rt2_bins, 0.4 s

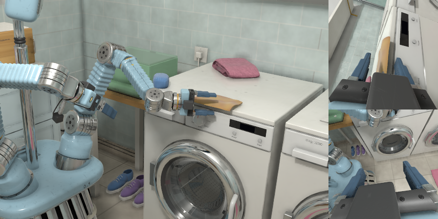R 470 -61 77, 0 77 -64, 100 0 0, 94. L 623 375 11, 76 65 -6, 1 -10 -99, 60. Camera 1328 -875 545, -56 75 -37, 80 61 3

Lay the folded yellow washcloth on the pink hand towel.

0 128 128 128 128 128 128 0 120 129 127 130 127 127 100
